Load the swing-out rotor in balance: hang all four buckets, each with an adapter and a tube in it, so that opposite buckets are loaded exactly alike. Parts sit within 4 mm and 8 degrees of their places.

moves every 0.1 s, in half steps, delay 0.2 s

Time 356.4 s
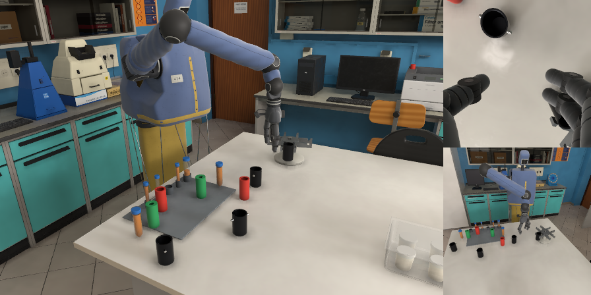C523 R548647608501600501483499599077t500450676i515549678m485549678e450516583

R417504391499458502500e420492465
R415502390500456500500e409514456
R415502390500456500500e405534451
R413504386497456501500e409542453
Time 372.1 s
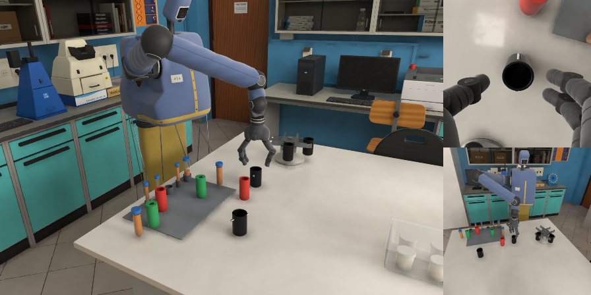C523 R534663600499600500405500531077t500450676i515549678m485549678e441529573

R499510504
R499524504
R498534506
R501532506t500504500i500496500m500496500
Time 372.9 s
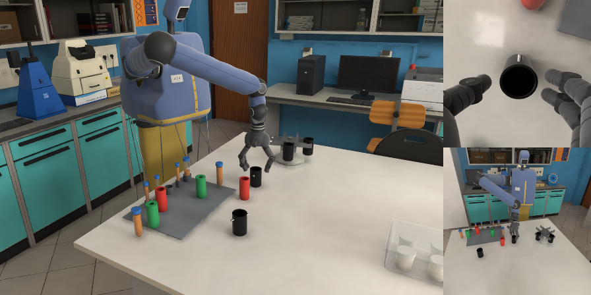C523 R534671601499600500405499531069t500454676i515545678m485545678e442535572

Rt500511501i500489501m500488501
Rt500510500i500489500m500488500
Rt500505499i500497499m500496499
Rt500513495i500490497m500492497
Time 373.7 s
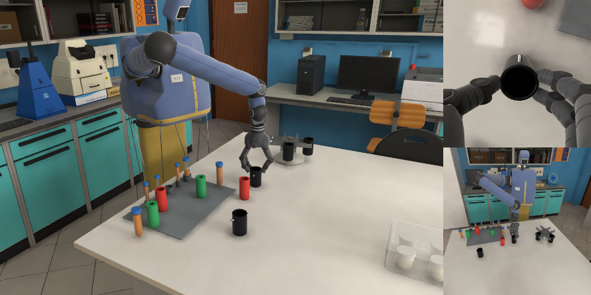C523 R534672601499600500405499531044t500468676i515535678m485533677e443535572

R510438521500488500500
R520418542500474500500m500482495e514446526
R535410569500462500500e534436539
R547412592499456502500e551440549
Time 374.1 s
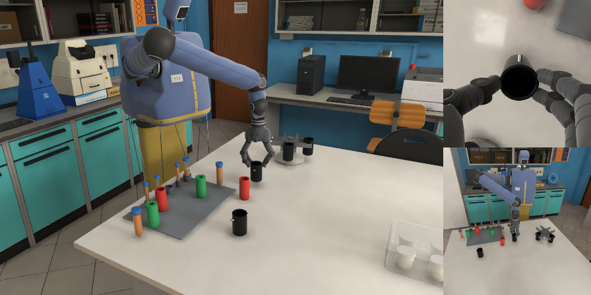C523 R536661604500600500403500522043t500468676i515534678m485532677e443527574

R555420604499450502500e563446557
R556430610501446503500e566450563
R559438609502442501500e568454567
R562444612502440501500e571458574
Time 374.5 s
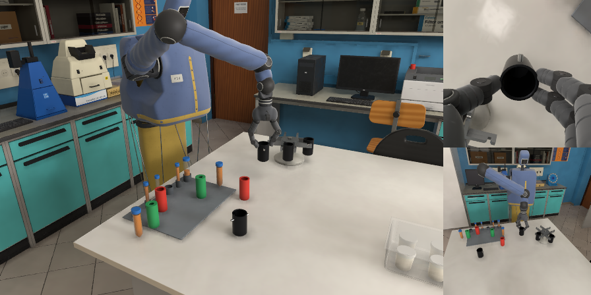C523 R546645624499600499401499487043t500468676i515534678m485532677e455514586

R565452616500438500500e575462579
R564460620500438500500e576468585
R567466622500438500500e575472589
R566474624500440500500e576480594
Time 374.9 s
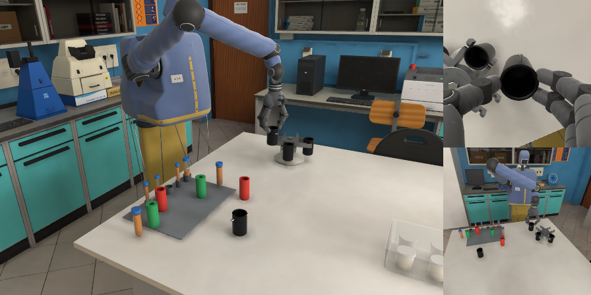C523 R560635648499600499416498445043t500468676i515534678m485532677e470505604

R569484623500442500500e577488597
R571494620500444500500e575496601
R569508616501448498500e573508599
R564520610501454498500e569516594
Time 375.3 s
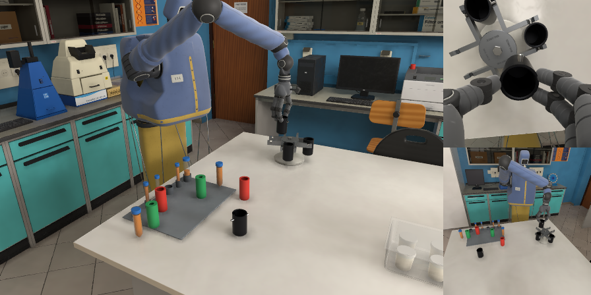C523 R574632673498600498446498416043t500468676i515534678m485532677e486501625

R553528593501460498500
R542530574501466498500
R527524547501480498500
R515516524
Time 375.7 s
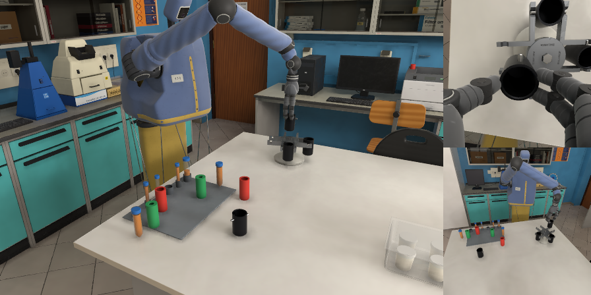C523 R586637693499600498474498403043t500468676i515534678m485532677e499505644

R504508508
hold
hold
hold
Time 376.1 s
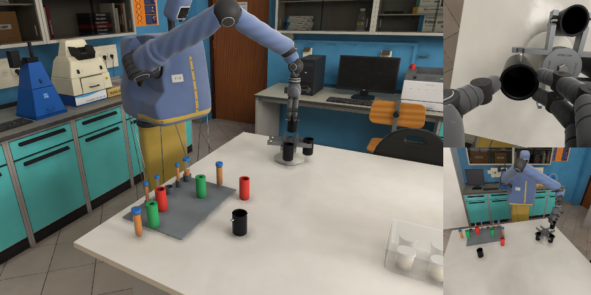C523 R588640696499600499477498403043t500468676i515534678m485532677e501507646

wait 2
R497496501
R496496499
hold
Ri500479494m500483496
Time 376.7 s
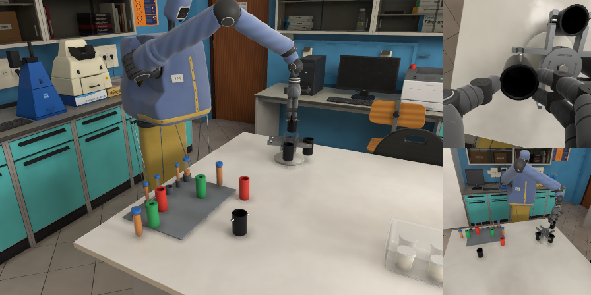C523 R588640696499600499477499403043t500468676i515534678m485532677e501507646

hold
R497498501
R497500501498498499500
R496502499498496496500
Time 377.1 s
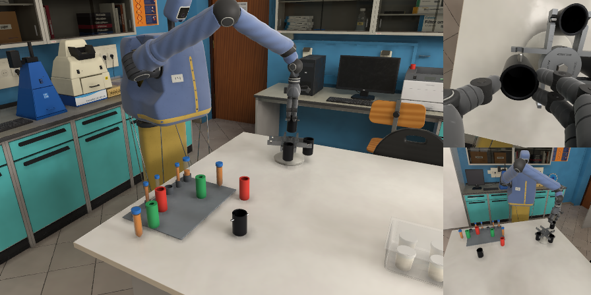C523 R588640696499600499477499403043t500468676i515534678m485532678e501507646

R494508501499496494500
R496516502
R496528502
R499538502
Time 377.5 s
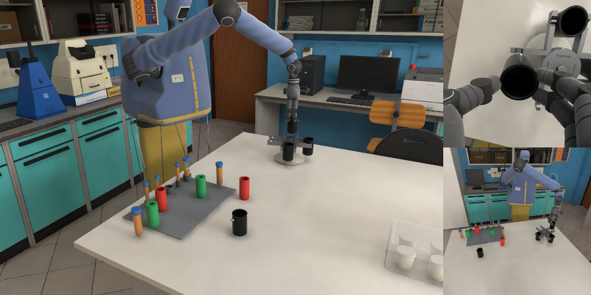C523 R587642696502600498479498402043t500468676i515534678m485532678e501507645

R499544502
R499546502
R499544502
R497540501e516552484
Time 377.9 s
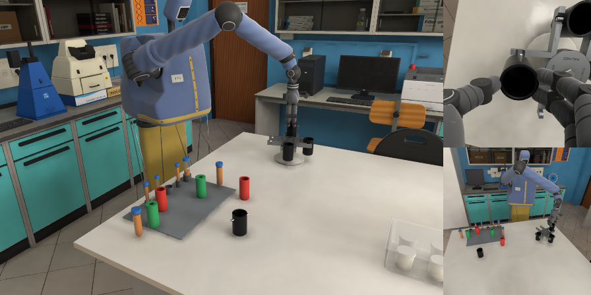C523 R588651696502600498479498402043t500468676i515534678m485532678e504513644

R497534501e514556478
R497526501e510540485
R497514501498500499500e507520497
Re504510501
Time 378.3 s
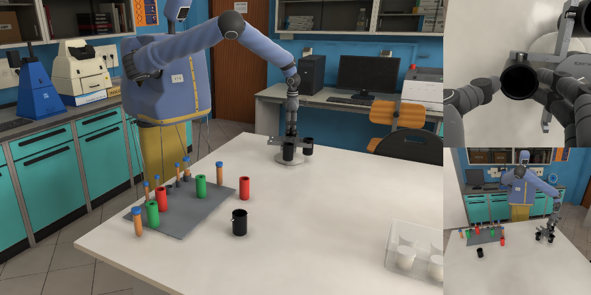C523 R588659696502600498479498402043t500468676i515534678m485532678e506522642

hold
hold
hold
R499498502t500512497i500489497m500491498
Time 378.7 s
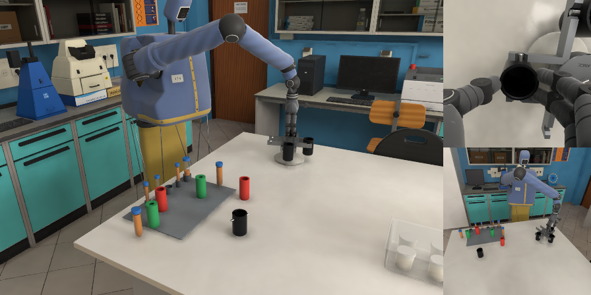C523 R587661696502600497479498402043t500468676i515534678m485532678e507523642

Rt500499500i500499500m500499500
Rt500498500i500501500m500501500
Rt500498500i500503500m500503500
Rt500497500i500504500m500504500
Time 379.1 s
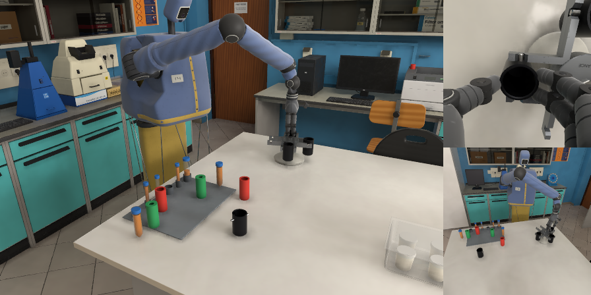C523 R588661696502600497479498402046t500466676i515535678m485533678e507523642

Rt500495500i500504500m500506500
hold
Rt500496500i500501500
hold
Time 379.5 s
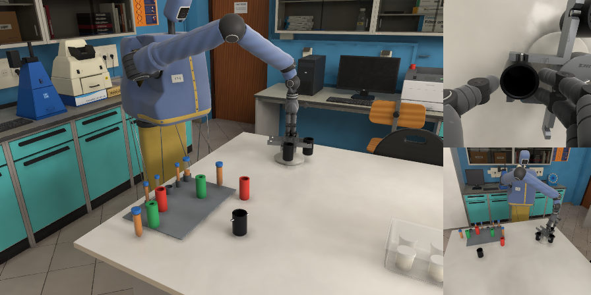C523 R588661696502600497479498402054t500462676i515539678m485537678e507523642

Rt500499501
R499488502
R497474501
R487460484
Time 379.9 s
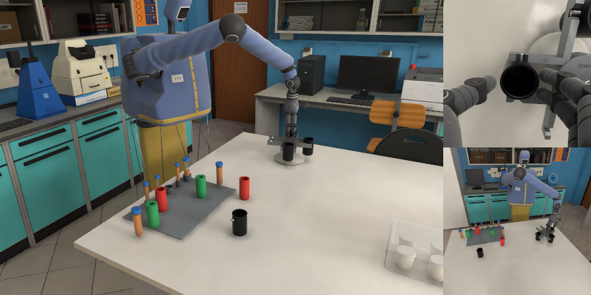C523 R588661696502600497479498402058t500459676i515540678m485539678e506523642

R468452457500502500500
R444452429500504500500t500495500i500504500m500505500
R421458406502506501500
R407468394502508501500m500504500
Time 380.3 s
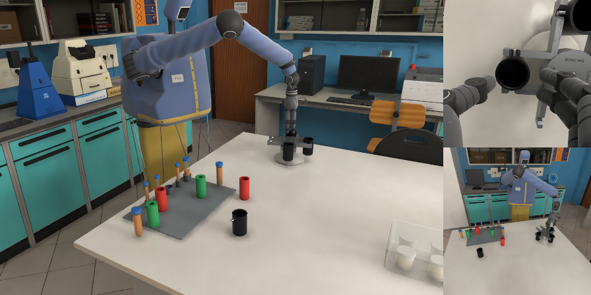C523 R584653690502600497478498402058t500459677i515540678m485539678e499515634

R404474392502508501500
R406480396501508503500e413474410
R408484397501508503500e413476418
R407486399501510503500
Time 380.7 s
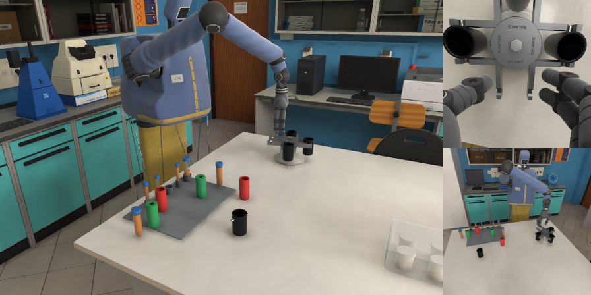C523 R565647668503600498473499404067t500455677i515544678m485544678e481509612

R404488399501510503500
R402492398501510503500
R404496399501510503500e398492434
R404498402499510502500
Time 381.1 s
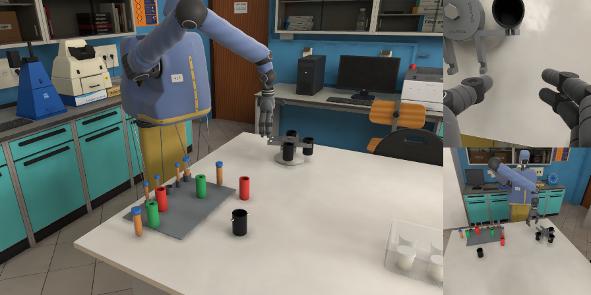C523 R546645646502600499467499406067t500455677i515544678m485544678e460505595

R403498401498510503500
R401498400501510503500
R401504400501510503500e384506446
R399506399499510502500e384506454
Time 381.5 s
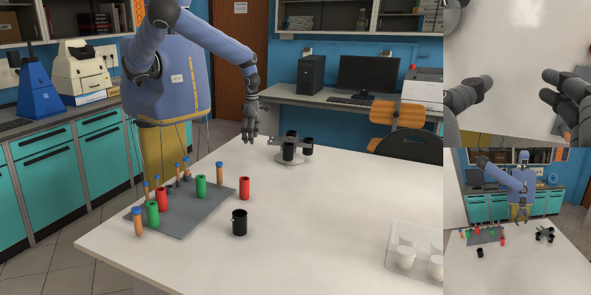C523 R525645625501600499460499408067t500455677i515544678m485544678e436504582

R398506400499508502500e383508460
R398506400499508502500e380514463
R398510400501508503500e382520467
R400514402501508503500e388522473
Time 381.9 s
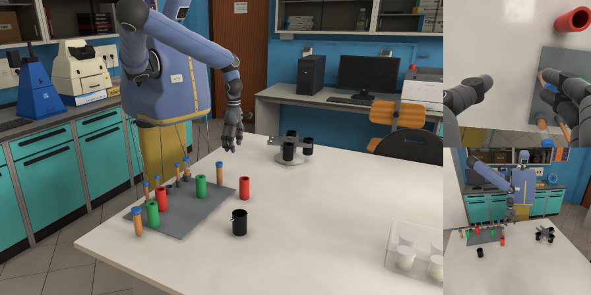C523 R504646603501600500454500411067t500455677i515544678m485544678e410506573

R400520404499508502500e390526477
R411526417499508502500e397550474
R428528432499506502500e404586464
R449530451e427594465
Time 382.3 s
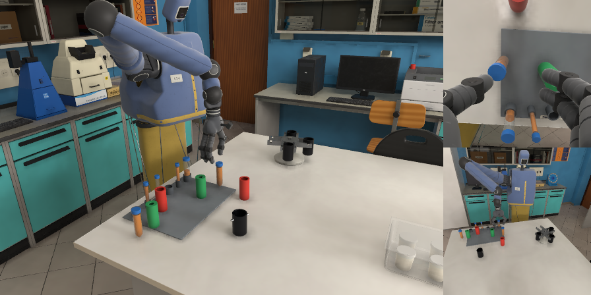C523 R483650582501600500449501414067t500455677i515544678m485544678e386512567

R470526473e459570475
R488518492e485540487
R499506502497502501500e496520495
hold
